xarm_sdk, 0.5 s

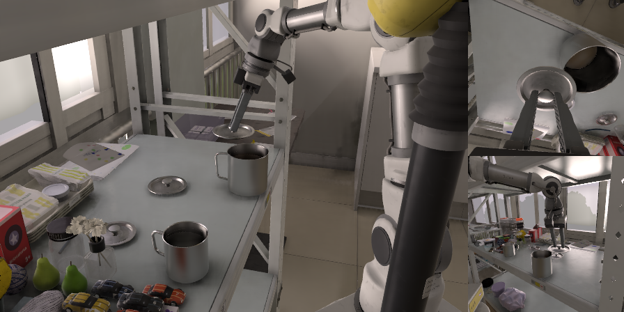R 496 67 139, 17 30 -94, -87 50 0, 25. Camera -330 539 485, 79 -45 -41, -49 -87 0
arm.set_servo_cartesian([496.1, 66.6, 138.6, -179.8, 20.2, -119.7])
arm.set_gripper_position(266)

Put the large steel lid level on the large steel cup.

arm.set_servo_cartesian([453.7, 71.1, 136.3, -179.8, 20.2, -119.8])
arm.set_gripper_position(0)
